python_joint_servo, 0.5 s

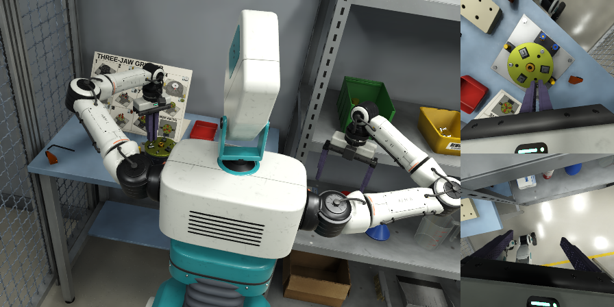R joints 107 72 -83 121 -73 108 -109, 349 -320 182, 0 0 -100, -34 -94 0, 128. L joints 114 50 -118 81 -73 83 74, 525 352 100, 0 0 -100, -74 68 0, 8. Torso joints 345. Base. Camera -704 -27 969, 81 5 -58, 15 -98 12
right.servo_j([1.873, 1.261, -1.446, 2.106, -1.268, 1.877, -1.900])
right.gripper.move(0.128)
left.servo_j([1.990, 0.872, -2.064, 1.412, -1.282, 1.454, 1.287])
left.gripper.move(0.008)
torso.move(0.345)
base.move(0.000, 0.000, 0.000)

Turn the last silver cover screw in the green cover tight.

right.servo_j([1.872, 1.261, -1.447, 2.107, -1.270, 1.875, -1.900])
left.servo_j([1.936, 0.890, -1.978, 1.412, -1.325, 1.489, 0.105])
left.gripper.move(0.000)
